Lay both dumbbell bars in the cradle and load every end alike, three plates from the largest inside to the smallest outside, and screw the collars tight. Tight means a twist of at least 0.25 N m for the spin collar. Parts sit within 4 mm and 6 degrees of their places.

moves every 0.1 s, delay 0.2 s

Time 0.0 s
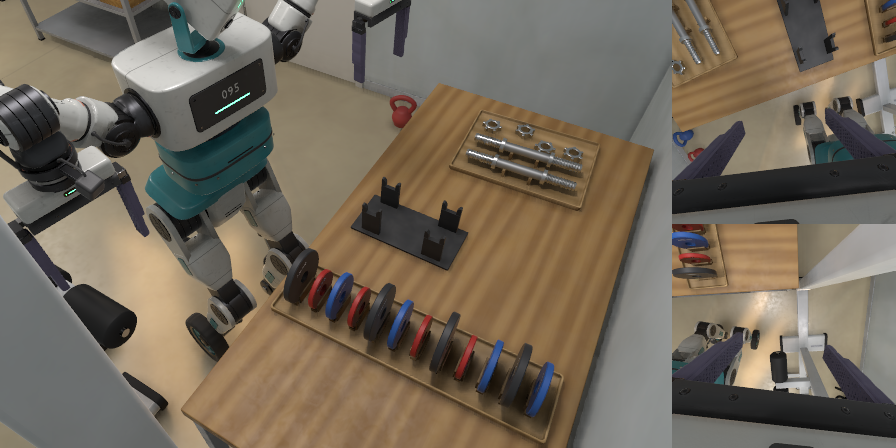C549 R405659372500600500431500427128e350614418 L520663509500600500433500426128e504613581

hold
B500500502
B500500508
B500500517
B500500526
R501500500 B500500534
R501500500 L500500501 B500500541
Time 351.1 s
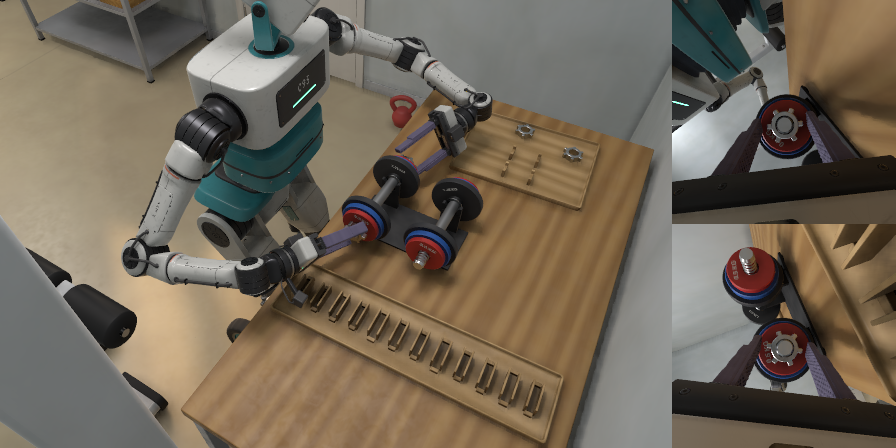C549 R506725438578522558456586526070e387731427 L539725495422522442542587476070e548709595

R500500500500500500460
R501499500500500500490 L500499500500500500460
R500499500500500500490 L500499500499500500490
R500499500501500500490 L500499500499500499490
R500499500502500503500 L500499500498500496490
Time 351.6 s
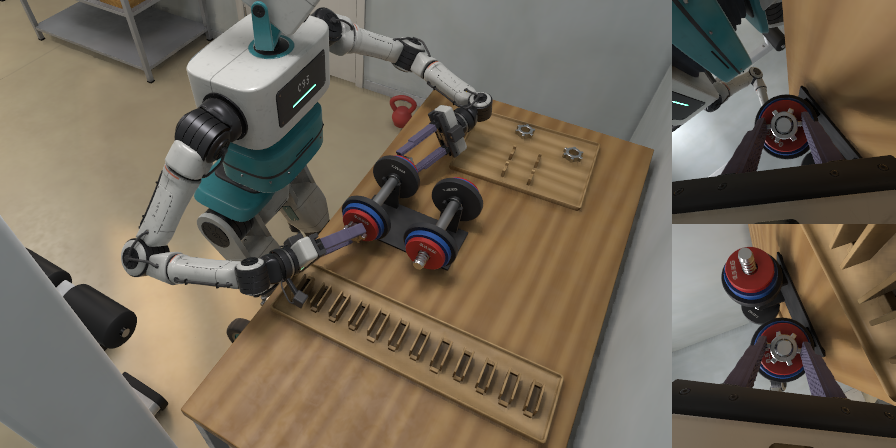C549 R506725438578522558456586526055e387731427 L539725495422522442542587476055e548709595

R500499499504500507500 L500499500496500493500
R500500500507500510500 L500500500493500490500
R500500500509500513500 L500500500491500486500
R500500500510500515500 L500500500491500485500
R500500500510500515500e507489481 L500500500491500485500e498494510
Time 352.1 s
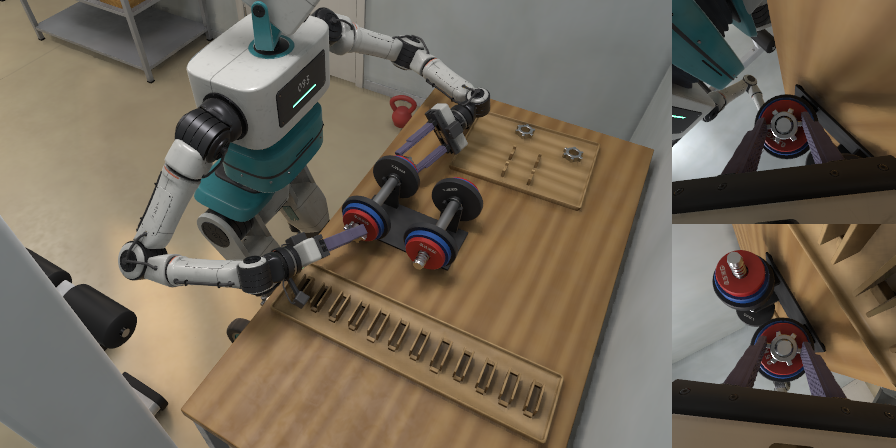C549 R506725439574528561443575534055e388727421 L539725495426529439556576468055e547708598

R500500500509500515500e508490482 L501500499491500485500e498493511
R500500500509501515500 L501500499491500485500
R500500500510501515500 L501500499491500485500
R500500500510500515500 L501500499490501485500
R500500500509501515500 L501500499490501485500
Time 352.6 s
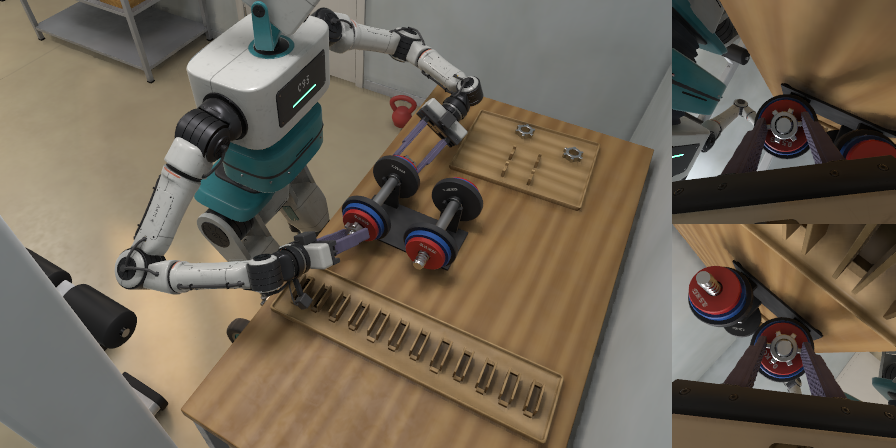C549 R506726439564537567425548545055e392720410 L539725495436538433575550456055e545705604

R500500500509501515500 L500500499490500485500
R500500500509501515500 L500500499491501485500
R500500500509501515500 L500500499491501485500
R500500500509501515500 L500500499490501485500
R500499500509501515500 L500500499490501485500
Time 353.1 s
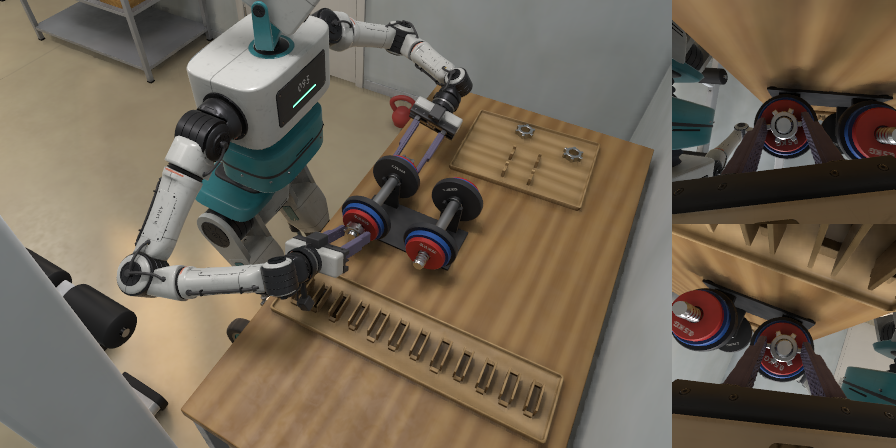C549 R506725439552542574415515551055e399714401 L539726495448543426585517450055e541703611

R500499500509501515500 L500500499491501485500
R500499500509501515500 L500500499491501485500
R500499500509501515500 L500500499491501485500
R500499500509501515500 L500500499491501485500
R500499501509501515500 L500499500491501485500
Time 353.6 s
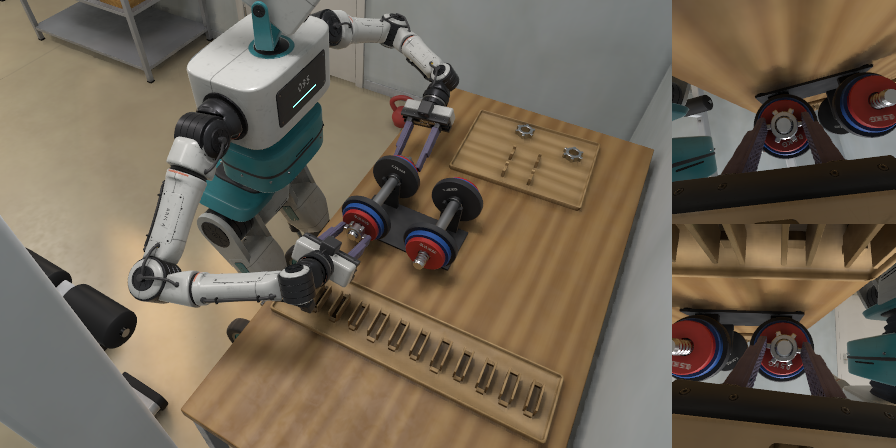C549 R505725439539542582416480551055e406712397 L540726494461542418585482450055e536701617

R499499501509501515500 L500499500491501485500
R500499501509501515500 L500499500491501485500
R500498501509501515500 L500499499491501485500
R500498500509501516500 L500499499491501485500
R500498500509501516500 L500499499491501484500
